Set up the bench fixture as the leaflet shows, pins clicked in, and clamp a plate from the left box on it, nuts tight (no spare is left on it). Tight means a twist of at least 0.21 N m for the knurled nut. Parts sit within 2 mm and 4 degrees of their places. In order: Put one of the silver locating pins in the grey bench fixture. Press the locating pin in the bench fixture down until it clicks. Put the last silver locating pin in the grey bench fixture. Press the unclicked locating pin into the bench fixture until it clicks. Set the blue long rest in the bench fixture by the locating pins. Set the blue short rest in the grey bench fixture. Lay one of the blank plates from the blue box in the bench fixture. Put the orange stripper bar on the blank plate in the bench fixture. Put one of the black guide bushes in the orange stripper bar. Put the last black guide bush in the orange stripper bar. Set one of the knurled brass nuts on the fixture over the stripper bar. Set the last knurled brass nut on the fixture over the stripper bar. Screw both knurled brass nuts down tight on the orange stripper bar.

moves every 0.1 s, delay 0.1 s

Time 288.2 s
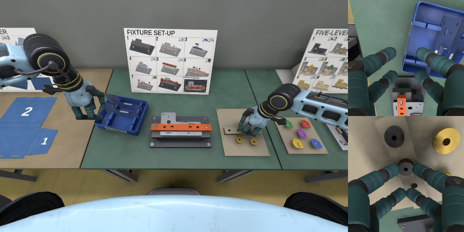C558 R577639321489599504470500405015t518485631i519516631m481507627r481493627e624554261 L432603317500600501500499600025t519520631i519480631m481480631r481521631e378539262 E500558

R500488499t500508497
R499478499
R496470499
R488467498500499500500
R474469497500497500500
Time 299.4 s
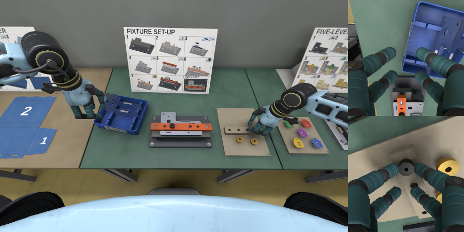C558 R587638321489599504469500405017t518484631i519517632m481514631r481485631e625554256 L432602317500600501500499600025t519520631i519480631m481480631r481521631e378539262 E500558

Rr500509496
Rt500509497i500487495m500493498r500507498
Ri500487495m500496499r500504499
R500496499
R500489499
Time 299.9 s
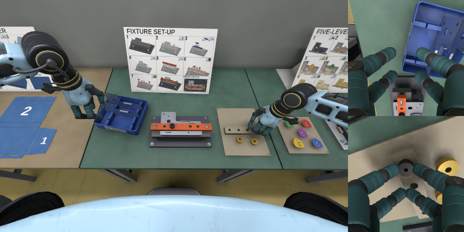C558 R587638321489599504469500405015t518485630i519516631m481506628r481493628e625554255 L432602317500600501500499600025t519520631i519480631m481480631r481521631e378539262 E500558

R499480499
R497472499
R490469498500499500500
R480470498500497500500
R466474497499496500500
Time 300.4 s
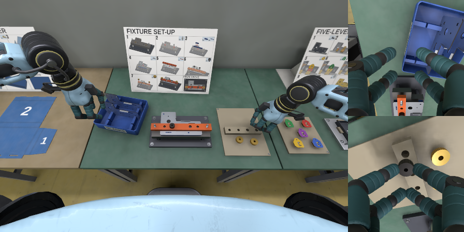C558 R586629321489599504470500405015t518485631i519516631m481506628r481493628e626553253 L432602317500600501500499600025t519520631i519480631m481480631r481521631e378539262 E500558

R453478496499494500500e495494522
R443481495500493500500e492493530
R438481494500492500500
R436481493500492501500
R436481493500493501500
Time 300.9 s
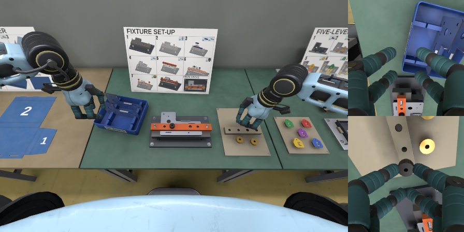C558 R565620319489599503479500402015t518485631i519516631m481506628r481493628e623550261 L432602317500600501500499600025t519520631i519480631m481480631r481521631e378539262 E500558

R436481493500493501500
R436481494500493501500
R435482494500492501500e468490545
R435483494500492501500e462488545
R436486493500492501500
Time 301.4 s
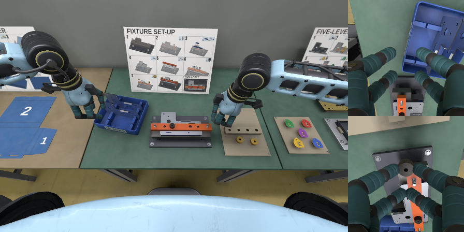C558 R541613317488599502488500401015t518485631i519516631m481506628r481493628e614548279 L432602317500600501500499600025t519520631i519480631m481480631r481521631e378539262 E500558

R439488493500493501500
R445495494500493501500
R455505495500494501500
R468515497
R481522498500498501500
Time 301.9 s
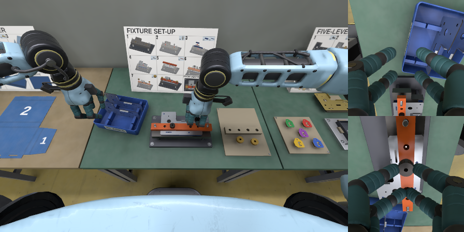C558 R515610314489599500499500400015t518485631i519516631m481506628r481493628e596545295 L432601317500600501500499600025t519520631i519480631m481480631r481521631e379539262 E500558

R491520498
R498513499
R500505499
hold
hold
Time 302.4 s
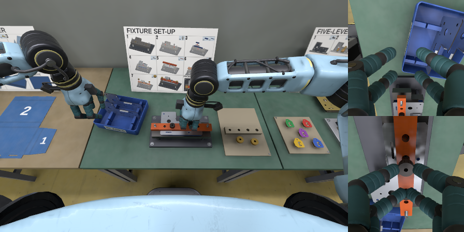C558 R511616314488599500500500400015t518485631i519516631m481506628r481493628e592548298 L432601317500600501500499600025t519520631i519480631m481480631r481521631e378539262 E500558

hold
hold
R501500499
R502500499
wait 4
R501501498
R501502498
R501504498
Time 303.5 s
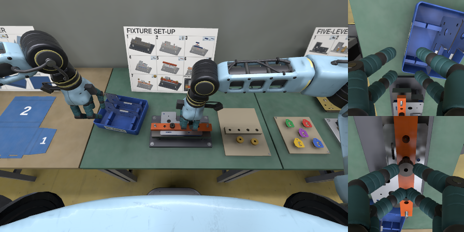C558 R512616314488599500500500400015t518485631i519516631m481506628r481493628e592548297 L432601317500600501500499600025t519520631i519480631m481480631r481521631e379539262 E500558

R501505499
R501506499
R501507499
R501507499
R501507499
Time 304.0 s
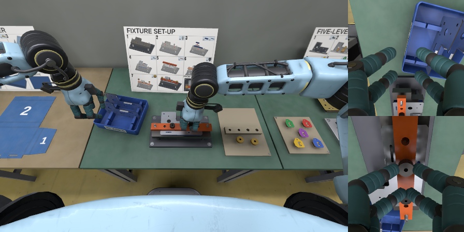C558 R512618314488599500500500400015t518485631i519516631m481506628r481493628e592549297 L432601317500600501500499600025t519520631i519480631m481480631r481521631e379539262 E500558

hold
hold
hold
hold
Rt500504499i500493498m500498499r500502499
